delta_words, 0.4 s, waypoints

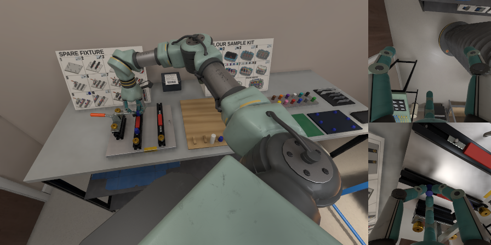R -225 477 493, 0 100 0, 7 0 -100, 16, tips 0 -15 146, 12 7 147, -16 9 147. L -435 229 -97, 0 100 0, 73 0 68, 142, tips 0 82 147, 71 -41 147, -71 -41 147. Base. Head -43 49. Camera 552, 0 75 66, 100 0 0

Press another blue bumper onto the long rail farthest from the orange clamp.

R right 31 up 53 near 8 open 14t500493500i508504500m496502499 L away 1 tipaway 0 B500500500 E502500
